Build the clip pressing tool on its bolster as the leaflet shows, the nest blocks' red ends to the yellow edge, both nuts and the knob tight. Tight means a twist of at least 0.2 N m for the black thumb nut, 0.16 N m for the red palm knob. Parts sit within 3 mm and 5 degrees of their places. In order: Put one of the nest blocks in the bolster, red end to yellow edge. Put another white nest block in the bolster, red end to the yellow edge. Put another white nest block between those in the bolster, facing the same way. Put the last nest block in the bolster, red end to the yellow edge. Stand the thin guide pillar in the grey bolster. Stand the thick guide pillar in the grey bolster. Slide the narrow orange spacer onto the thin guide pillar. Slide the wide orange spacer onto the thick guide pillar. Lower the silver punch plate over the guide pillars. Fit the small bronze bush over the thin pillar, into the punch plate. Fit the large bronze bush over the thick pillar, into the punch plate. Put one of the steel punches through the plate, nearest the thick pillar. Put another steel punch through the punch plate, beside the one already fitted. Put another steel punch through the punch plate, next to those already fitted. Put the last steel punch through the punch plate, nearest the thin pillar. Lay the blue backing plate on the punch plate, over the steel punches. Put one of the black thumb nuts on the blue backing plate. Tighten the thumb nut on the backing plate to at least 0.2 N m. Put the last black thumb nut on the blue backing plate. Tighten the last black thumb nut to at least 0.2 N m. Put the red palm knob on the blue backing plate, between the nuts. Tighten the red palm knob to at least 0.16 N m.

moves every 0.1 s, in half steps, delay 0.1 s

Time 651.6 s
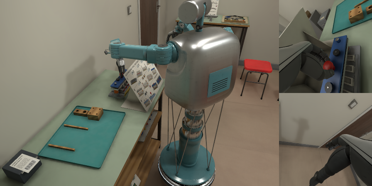C534 R562659669499600500450499586096t515488623i521606624m504606625e623663634 L461686597501600501462500593025t516473624i524433625m506434625e464621555

hold
hold
L500502500500496500500
L500502500500486500500t499497500i500502500m500501500
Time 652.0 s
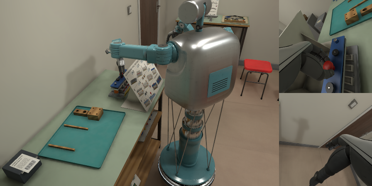C534 R562659669499600500450500586096t515488623i521606624m504606625e623663634 L461686597500600500465500594025t516473624i524433625m506433625e464621555

L502502499500454500500t500501500i500499500m500499500
L502502499500420500500m500499500
L499502498500404500500t501502500i500498500m500498500
L499500498500402500500t501502500i500497500m500497500e476504449
